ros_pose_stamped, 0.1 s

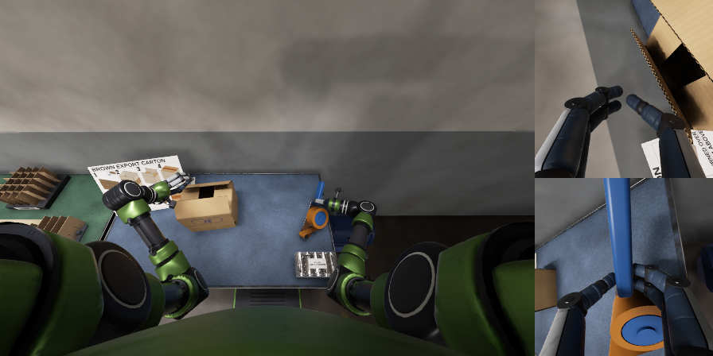R 507 -265 108, 51 40 -76, 0 -88 -47, 16, tips 0 -16 145, 12 17 146, -12 16 147. L 499 331 332, 73 -58 -37, -18 37 -91, 5, tips 0 12 146, 12 -10 146, -12 -10 146. Base. Head 0 57. Camera 103 0 961, 54 0 -84, 0 -100 0
right_pose: {position: {x: 0.5065, y: -0.2653, z: 0.1077}, orientation: {x: -0.936, y: 0.064, z: -0.256, w: 0.234}}
right_gripper: {position: 0.0159}
right_thumb: {thumb_x: 0.0000, thumb_y: -0.0162, thumb_z: 0.1447}
right_index: {index_x: 0.0115, index_y: 0.0172, index_z: 0.1464}
right_middle: {middle_x: -0.0115, middle_y: 0.0165, middle_z: 0.1467}
left_pose: {position: {x: 0.4995, y: 0.3307, z: 0.3321}, orientation: {x: -0.292, y: 0.775, z: -0.481, w: 0.287}}
left_gripper: {position: 0.0048}
left_thumb: {thumb_x: 0.0000, thumb_y: 0.0118, thumb_z: 0.1456}
left_index: {index_x: 0.0115, index_y: -0.0099, index_z: 0.1464}
left_middle: {middle_x: -0.0115, middle_y: -0.0102, middle_z: 0.1465}
base: {forward: 0.0000, left: 0.0000, turn_left: 0.000}
head: {pan: 0.000, tilt: 0.996}

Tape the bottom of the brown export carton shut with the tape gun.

right_pose: {position: {x: 0.4877, y: -0.2792, z: 0.1385}, orientation: {x: -0.899, y: 0.073, z: -0.332, w: 0.276}}
right_gripper: {position: 0.0010}
right_thumb: {thumb_x: 0.0000, thumb_y: 0.0049, thumb_z: 0.1346}
right_index: {index_x: 0.0115, index_y: -0.0003, index_z: 0.1387}
right_middle: {middle_x: -0.0115, middle_y: -0.0030, middle_z: 0.1389}
left_pose: {position: {x: 0.4994, y: 0.3306, z: 0.3321}, orientation: {x: -0.292, y: 0.775, z: -0.481, w: 0.287}}
left_gripper: {position: 0.0047}
left_thumb: {thumb_x: 0.0000, thumb_y: 0.0121, thumb_z: 0.1460}
left_middle: {middle_x: -0.0115, middle_y: -0.0098, middle_z: 0.1465}
head: {pan: 0.003, tilt: 0.996}
